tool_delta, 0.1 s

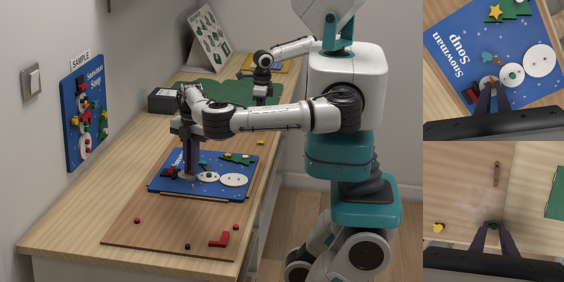R 195 877 2162, 0 100 0, 22 0 98, 31. L -54 856 1727, 0 100 0, 84 0 -54, 14. Base. Camera 1701, 0 40 92, 100 -1 0

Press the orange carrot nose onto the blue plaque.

R500500500 L500500505500500500494 B500500500
